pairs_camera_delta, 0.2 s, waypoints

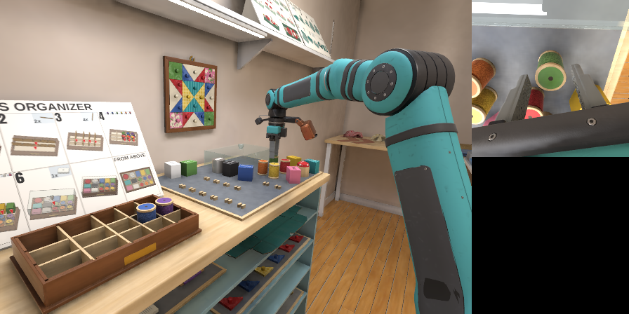R 160 -12 1048, -4 97 23, 39 -19 90, 52. Camera 1136, 4 -97 -22

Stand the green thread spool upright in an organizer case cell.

position x=+0 y=+10 z=+1
